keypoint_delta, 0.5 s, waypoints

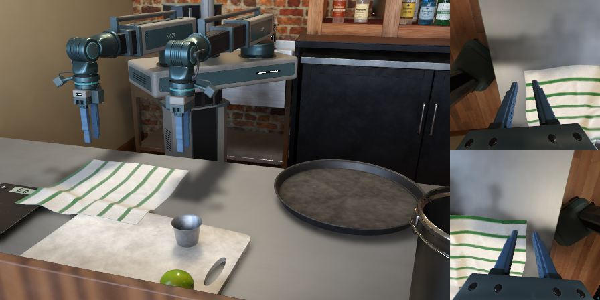R -373 411 1120, -1 100 -3, 27 4 96, 32. L -110 411 1052, -1 100 -3, -26 -3 -96, 31. Camera 1407, 0 38 93, 100 0 0

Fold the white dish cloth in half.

R500556500 L500556500
